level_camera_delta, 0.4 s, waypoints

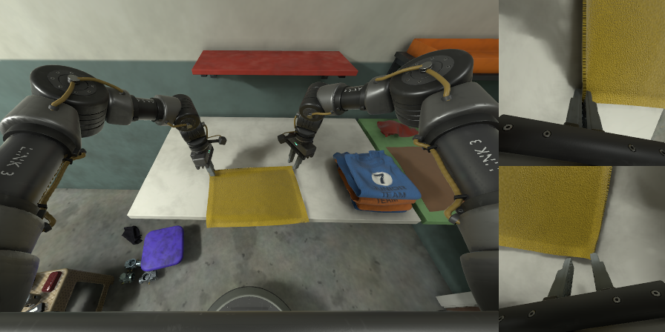R 181 540 491, -9 99 -5, -45 0 89, 28. L -152 565 462, 20 98 -10, -1 -10 -99, 3. Base. Head 0 49. Camera 1392, 0 75 66, 100 0 0

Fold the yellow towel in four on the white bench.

R501493502500533500500 L500499500499500500497 B500500500 E500497
